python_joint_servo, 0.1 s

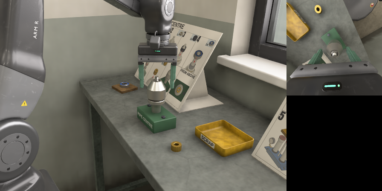R joints -18 26 87 0 67 -33, 516 79 135, 0 0 -100, -78 63 0, 80. Torso joints 380. Base. Camera 28 -523 425, 54 74 -39, 81 -59 0
arm.servo_j([-0.312, 0.461, 1.517, -0.001, 1.165, -0.578])
arm.gripper.move(0.080)
torso.move(0.380)
base.move(0.000, 0.000, 0.000)

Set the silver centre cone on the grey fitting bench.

arm.servo_j([-0.315, 0.484, 1.546, 0.001, 1.110, -0.575])
